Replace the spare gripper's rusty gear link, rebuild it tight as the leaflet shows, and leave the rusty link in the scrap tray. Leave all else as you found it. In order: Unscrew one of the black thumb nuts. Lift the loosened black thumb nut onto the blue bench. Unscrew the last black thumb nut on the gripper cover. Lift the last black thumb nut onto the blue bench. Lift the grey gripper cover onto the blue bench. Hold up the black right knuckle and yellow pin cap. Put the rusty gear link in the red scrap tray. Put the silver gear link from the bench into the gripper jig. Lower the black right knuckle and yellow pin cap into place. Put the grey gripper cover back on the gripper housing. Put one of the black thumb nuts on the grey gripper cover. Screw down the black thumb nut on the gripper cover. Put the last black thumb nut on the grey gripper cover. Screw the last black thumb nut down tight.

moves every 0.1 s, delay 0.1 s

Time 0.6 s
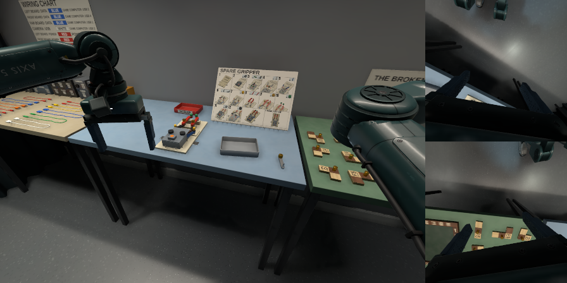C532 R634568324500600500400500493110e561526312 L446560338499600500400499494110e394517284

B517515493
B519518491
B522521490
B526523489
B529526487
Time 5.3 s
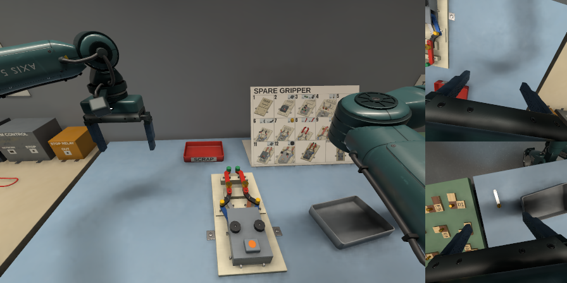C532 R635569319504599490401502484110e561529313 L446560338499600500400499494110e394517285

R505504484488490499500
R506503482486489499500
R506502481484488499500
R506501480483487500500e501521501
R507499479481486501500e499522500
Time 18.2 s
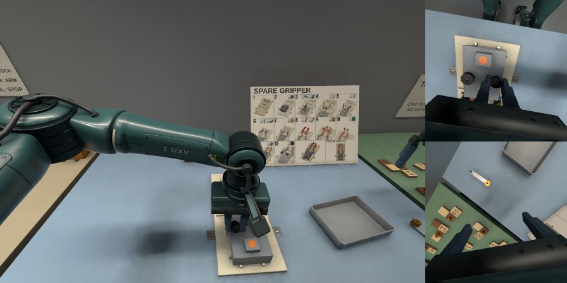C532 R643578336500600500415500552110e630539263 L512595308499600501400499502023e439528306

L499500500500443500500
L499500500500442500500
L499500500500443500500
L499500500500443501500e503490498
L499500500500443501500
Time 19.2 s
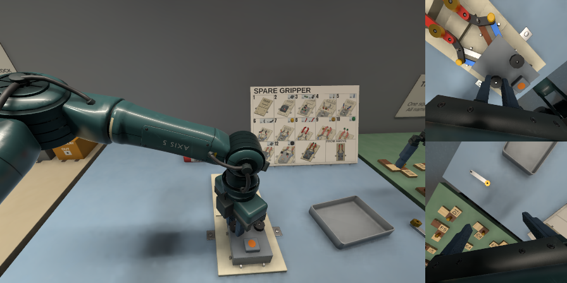C532 R643578336500600500415500552110e630539263 L512595308500600501563501422023e440520304

L499500500500444500500
L499500500500443500500
L499500500499444500500
L500500500500443500500
L500500500500443501500
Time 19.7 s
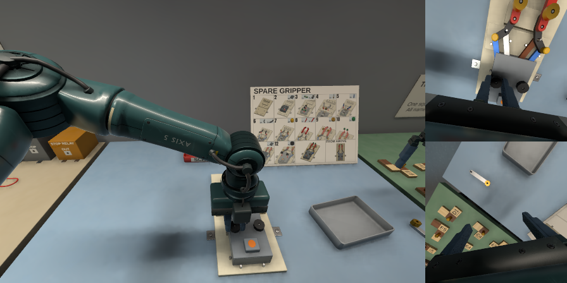C532 R643578336500600500415500552110e630539263 L512595308500600501600500506023e442514302

L500500500499444500500
L500500500500443500500
L500500500500443500500
L500500500500456500500
L500500500500479500500
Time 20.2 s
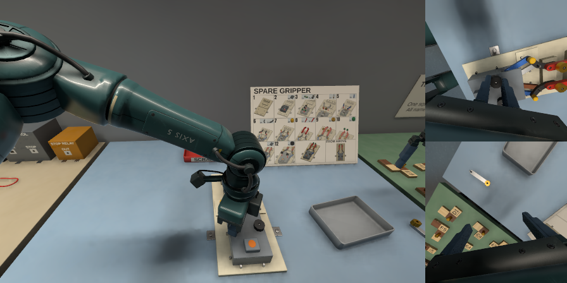C532 R643578336500600500415500552110e630539263 L512595308499600501534500594023e446508299

hold
hold
L500500500500500500510
L500500500500500500508
hold
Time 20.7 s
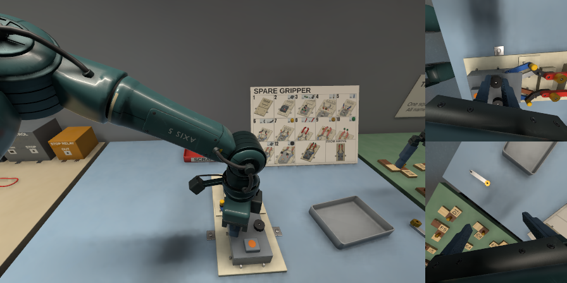C532 R643578336500600500415500552110e630539263 L512595308499600501524500597024e446506299

hold
L500500500500504500500
L500500500500524500500
L500500500500544500500
L500500500500553500500e494511505
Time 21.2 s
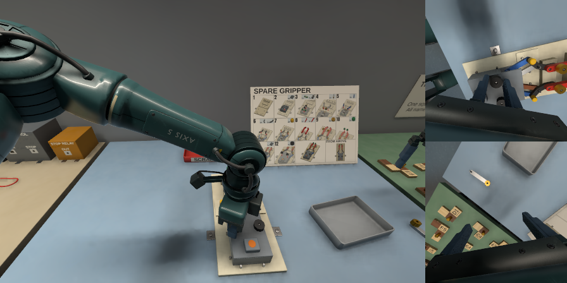C532 R643578336500600500415500552110e630539263 L512595308499600501547500588031e446507299

L500500500500555500500
L500500500500556500500
L500500500500555500500
L500500500500556500500
L500500500500556500500
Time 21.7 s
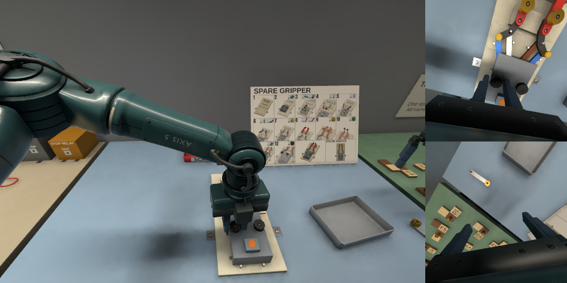C532 R643578336500600500415500552110e630539263 L512595308499600501600501503031e442514302

L500500500500555500500e497509503
L500500500500556500500
L500500500500555500500
L500500500500556500500
L500500500500556500500
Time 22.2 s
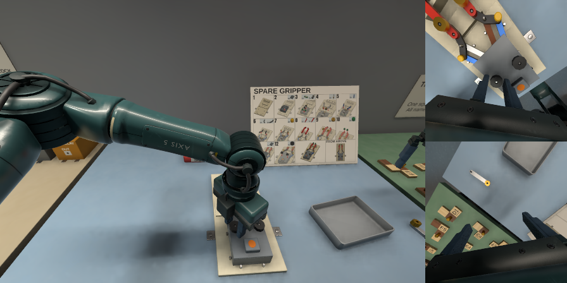C532 R643578336500600500415500552110e630539263 L512595308499600501561501421031e440520304

L500501500500555500500e498505501
L500500500500556500500
L500500500500556500500
L500500500499556500500
L500500500499556500500
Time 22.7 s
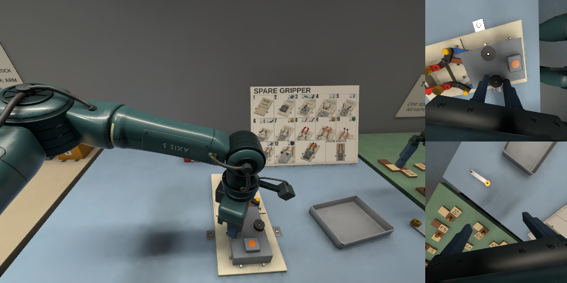C532 R643578336500600500415500552110e630539263 L512595308499600501451500413031e439524305

L500500500500555500500
L500501499500556500500
L500500500500555500500e500502500
L500500500500555499500
L500500500500557500500
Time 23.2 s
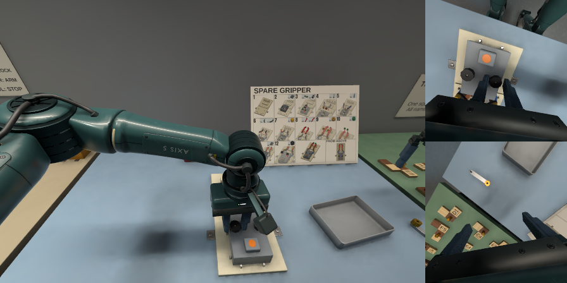C532 R643578336500600500415500552110e630539263 L512595308499600501400499499031e439527306

L500500500500557500500
L500500500500556500500
L500500500500552500500
L500500500500533500500
hold
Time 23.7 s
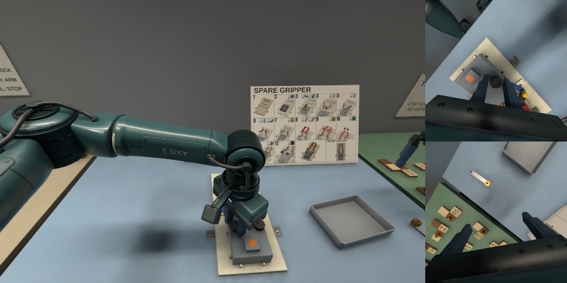C532 R643577336500600500415500552110e630539263 L512595308499600500445499583031e438531306

hold
hold
L500500500500500500469
hold
hold
hold
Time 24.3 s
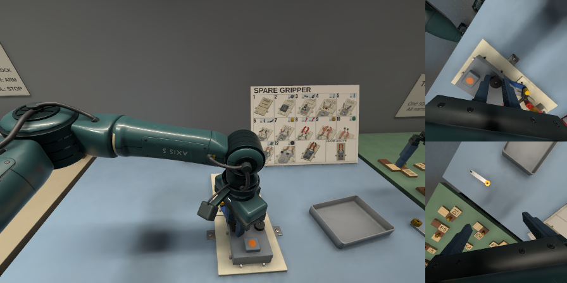C532 R643577336500600500415500552110e630539263 L512595308499600501448499586027e438531306

hold
hold
L500500500500487500500
L500500500500465500500e501493499
L500500500500449500500
L500500500500445500500
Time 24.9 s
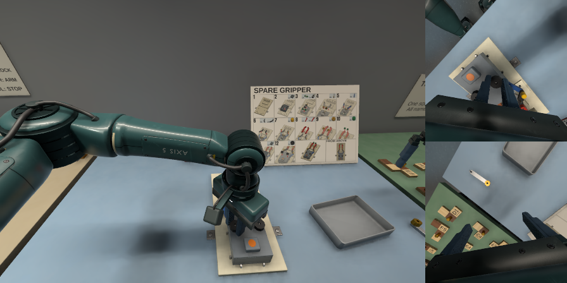C532 R643577336500600500415500552110e630539263 L512595308499600501429499570023e438530306

L500500500500444500500
L500500500500443500500
L500500500500444500500
L499500501500444500500
L499500501500444500500
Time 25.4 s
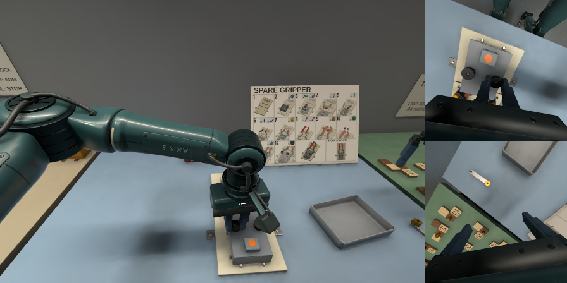C532 R643577336500600500415500552110e630539263 L512595308500600501404500473023e439527305

L499500500500445500500
L499500500500444500500e502491499
L499500500499444501500
L499500500499443501500
L499500500500444500500
